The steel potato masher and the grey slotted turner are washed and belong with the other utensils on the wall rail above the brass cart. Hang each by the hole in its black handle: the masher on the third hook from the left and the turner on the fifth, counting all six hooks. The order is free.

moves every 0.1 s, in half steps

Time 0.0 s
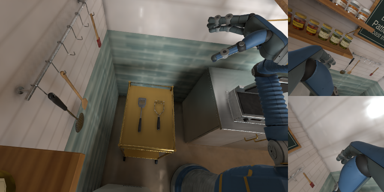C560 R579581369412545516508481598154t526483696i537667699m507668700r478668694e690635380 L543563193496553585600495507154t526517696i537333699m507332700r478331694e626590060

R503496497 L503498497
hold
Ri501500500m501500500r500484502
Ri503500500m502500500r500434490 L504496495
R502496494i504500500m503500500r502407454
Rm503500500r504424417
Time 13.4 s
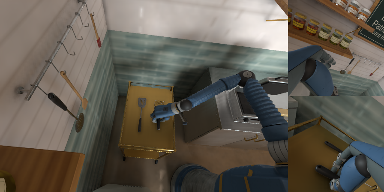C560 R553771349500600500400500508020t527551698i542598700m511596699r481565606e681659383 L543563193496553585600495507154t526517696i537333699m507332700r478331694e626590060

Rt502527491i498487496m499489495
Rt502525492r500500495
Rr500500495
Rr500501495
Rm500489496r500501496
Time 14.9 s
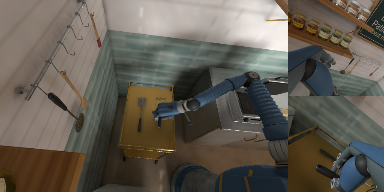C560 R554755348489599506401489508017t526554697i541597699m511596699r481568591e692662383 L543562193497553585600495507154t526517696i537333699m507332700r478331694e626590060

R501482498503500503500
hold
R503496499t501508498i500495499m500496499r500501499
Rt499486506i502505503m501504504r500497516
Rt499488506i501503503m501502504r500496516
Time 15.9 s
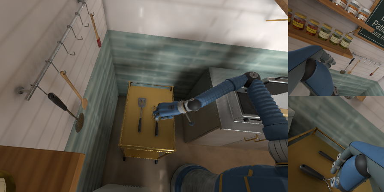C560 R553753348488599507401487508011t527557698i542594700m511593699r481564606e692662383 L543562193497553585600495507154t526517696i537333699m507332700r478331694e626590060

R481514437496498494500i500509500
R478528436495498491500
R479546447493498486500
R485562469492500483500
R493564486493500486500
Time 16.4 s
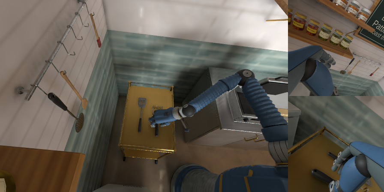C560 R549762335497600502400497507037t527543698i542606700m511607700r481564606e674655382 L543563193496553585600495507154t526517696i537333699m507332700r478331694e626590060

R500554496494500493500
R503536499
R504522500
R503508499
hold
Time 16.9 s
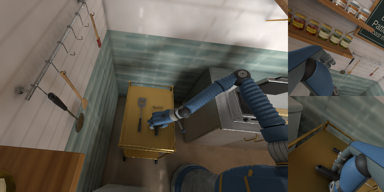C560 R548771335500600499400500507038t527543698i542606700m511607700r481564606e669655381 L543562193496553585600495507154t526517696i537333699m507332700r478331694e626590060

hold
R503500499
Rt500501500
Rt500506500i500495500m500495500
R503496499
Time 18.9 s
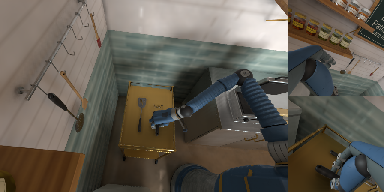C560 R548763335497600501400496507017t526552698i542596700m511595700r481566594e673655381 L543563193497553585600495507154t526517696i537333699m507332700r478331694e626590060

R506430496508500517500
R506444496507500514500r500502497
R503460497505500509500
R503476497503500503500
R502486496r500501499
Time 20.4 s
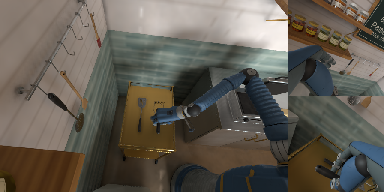C560 R549748335488599505401487506017t526552698i542596700m511595699r481569590e681654383 L543557193497553585600495507154t526517696i537333699m507332700r478331694e626586060

R503442497e487444499 L502444494e492448508
R503434497e490442498 L502436494e491444511
R502432496e490442498 L503434497e490444513
R501436498e487442499 L503438497e491446511
R503444499e486444498 L503446497e492450508
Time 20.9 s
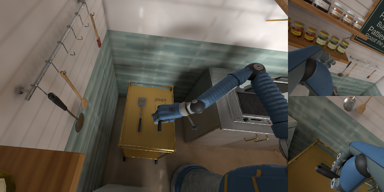C560 R549735335488599505401487506017t526552698i542596700m511595699r481569590e682642383 L543544193497553584600495507154t526517696i537333699m507332700r478331694e626574061

R503446499e487444499 L503450497e493452506
R503448497e487446499 L503450497e491452505
R503446497e486444498 L504448495e491450505
R503446497e486442498 L504446495e491448505
R501440498e486440498 L504444495e493448506
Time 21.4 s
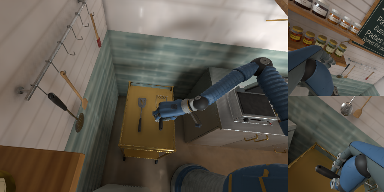C560 R549725335488599505401487506017t526552698i542596700m511595699r481569590e682631383 L543534193497553585600495507154t526517696i537333699m507332700r478331694e626563061

R501442498e486442498 L503446497e492448508
R501446498e486444498 L503448497e492450508
R503446497e486444498 L503448497e491452507
R503446497e486444498 L504448495e491452505
R503442497e487444499 L504446495e491450505
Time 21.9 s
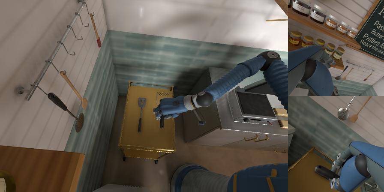C560 R548712335488599505401487506017t526552698i542596700m511595699r481569590e682619383 L543521193497553585600495507154t526517696i537333699m507332700r478331694e626551061

R503444497e486442498 L504446495e493448506
R503446497e486442498 L504446495e492450508
R501448498e486444498 L504450495e491452507
R501446498e486444498 L502448496e491452507
R503446499e486444498 L502448496e491450507
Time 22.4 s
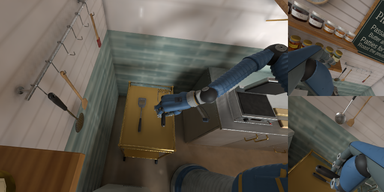C560 R548701335488599505401487506017t526552698i542596700m511595699r481569590e682608383 L543510193497553585600495507154t526517696i537333699m507332700r478331694e626540061

R503442497e487442499 L503444497e492448508
R503442497e487442499 L504446495e492450508
R503446497e486444498 L506448496e491452505
R503446497e484444497 L504448495e491450505
R503446497e484442497 L504446495e491448505
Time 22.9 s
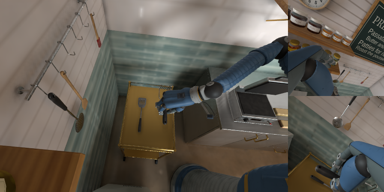C560 R549690335488599505401487506017t526552698i542596700m511595699r481569590e682597383 L543499193497553585600495507154t526517696i537333699m507332700r478331694e626529061

R501444498e484440497 L502448494e491448505
R502450496e481440498 L504454495e492452503
R503460497e481446498 L504462495e490460502
R503470497e483462499 L504472495e492472503
Re486478498 L504482495e491484505
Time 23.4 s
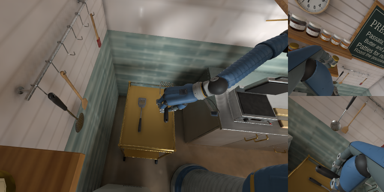C560 R548681335488599505401487506017t526552698i542596700m511595699r481569590e682586383 L543490193496553584600495507154t526517696i537333699m507332700r478331694e626518060

hold
hold
hold
R493482501499508502500
R481472505497514503500 L504496495
R463456510493524506500
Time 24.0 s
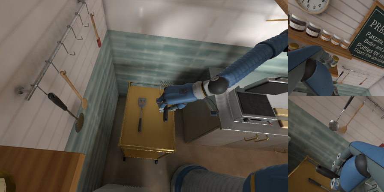C560 R547680336487599505401487510017t526552698i542596700m511595699r481569590e681585382 L543490193497553585600495507154t526517696i537333699m507332700r478331694e626518060

R451446514492532508500
R442436518490538509500
R437432519489540510500
R435430520489542510500
R437430519491540511500
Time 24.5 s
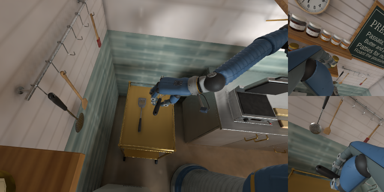C560 R534667340482598500409483539017t526552698i542596700m511595699r481569590e671579381 L543490193496553585600495507154t526517696i537333699m507332700r478331694e626518060

R436430518492540509500
R437430519492540509500
R436430518491542511500
R437430519491542511500
R437434519491542511500t504526491i497486495e419468465
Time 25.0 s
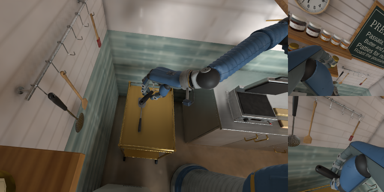C560 R518653345474596498428482567017t526552698i542596700m511595699r481569590e657571376 L543490193496553585600495507154t526517696i537333699m507332700r478331694e626518060

R437432519492542509500e420472463
R437434519490542509500e416470457
R436430518492540509500
R433426519492540509500
R428420521492540509500
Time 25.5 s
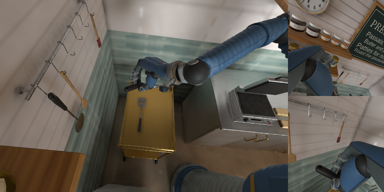C560 R502639350466594498455485588017t526552698i541596700m511594699r481569590e642564368 L543490193496553585600495507154t526517696i537333699m507332700r478331694e626518060

R424412524492534509500
R422406525494528508500
R421402527499518506500
R422398529502512505500
R424398530503506503500e426484433
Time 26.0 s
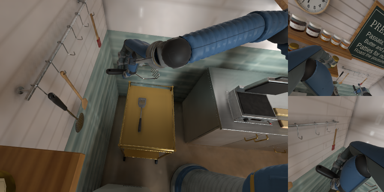C560 R484619356463593500474490596017t526552698i541596700m511594699r481569590e626555355 L543490193496553585600495507154t526517696i537333699m507332700r478331694e627518060

R424398530
R424406526
R424418524
R429438517
R437456510
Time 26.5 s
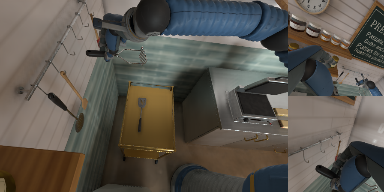C560 R466601362464593499474491596017t526552698i541596700m511594699r481569590e612552339 L543490193496553584600495507154t526517696i537333699m507332700r478331694e627517060

R453474504
R469484502
R487488501
hold
hold
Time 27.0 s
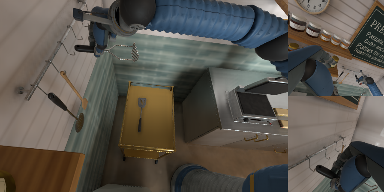C560 R458597363462593500475489596017t526552698i541596700m511594699r481569590e605553331 L543490193497553585600495507154t526517696i537333699m507332700r478331694e627517060

hold
hold
R496496494500504500500
R491496490500506500500
R487496486500508500500
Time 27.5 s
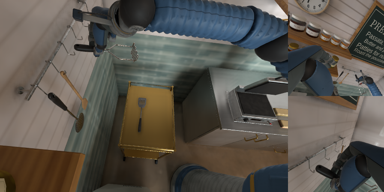C560 R457597363461592501477489597017t526552698i541596700m511594699r481569590e604553329 L543490193496553584600495507154t526517696i537333699m507332700r478331694e627518060

R489494484500508500500
R493496486499508502500
R496500489
R501504494500504500500
R502506496
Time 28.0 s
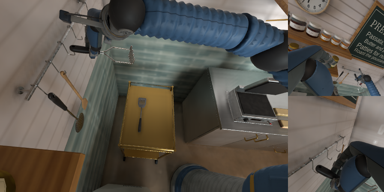C560 R454598362461592502482490598017t526552698i541596700m511594699r481569590e599555322 L543490193497553585600495507154t526517696i537333699m507332700r478331694e627517060

R504506495
R506506496
R506506496
R508506497
R508506497
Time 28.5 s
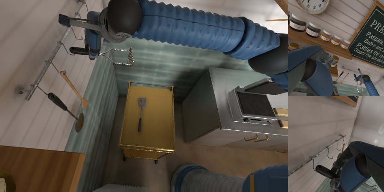C560 R453601362462592502482490598017t526552698i541596700m511594699r481569590e598556321 L543490193497553585600495507154t526517696i537333699m507332700r478331694e627517060

R509508495
R507508494
R506508496
R504508495
R506506496
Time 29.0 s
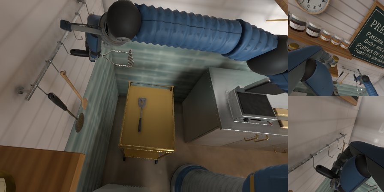C560 R452603362462592502482490598017t526552698i541596700m511595699r481569590e597558321 L543490193496553585600495507154t526517696i537333699m507332700r478331694e627517060

R507502494
hold
hold
hold
R508498492499504502500
R507502490498510506500
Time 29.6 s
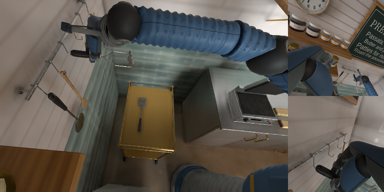C560 R452604362461592502482490598017t526552698i541596700m511594699r481569590e597558321 L543490193497553585600495507154t526517696i537333699m507332700r478331694e627517060

R507506488497512507500
R507506488496514509500
R506506487496514509500
R506504487495514511500
R506504485495512511500
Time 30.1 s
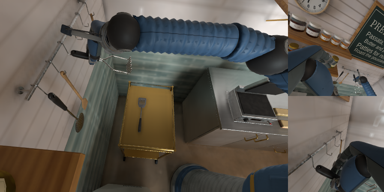C560 R452607360455589504494492600017t526552698i541595699m511595699r481569590e598559322 L543490193497553585600495507154t526517696i537333699m507332700r478331694e627518060

R506504485493512510500
R505504485493512510500
R504506486495510511500
R504506486497510512500
R503506488497508512500
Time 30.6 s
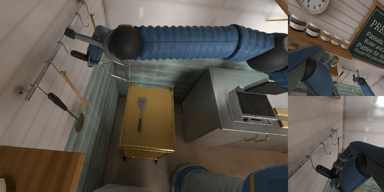C560 R451608358447585505502496600017t526552698i541596699m511595699r481569590e599559325 L543490193497553585600495507154t526517696i537333699m507332700r478331694e627518060

R502506490496506514500
R501508492496506514500
R501508494497504516500
R501508494497502516500
R498508495499502517500
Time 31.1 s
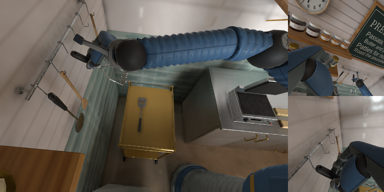C560 R450611357437577506508498600017t526552698i541596699m511595699r481569590e602560330 L543490193497553585600495507154t526517696i537333699m507332700r478331694e627518060

R498508495500502515500
R497508497502500516500
R495508496502500516500
R497508497501500518500
R495508496500498520500
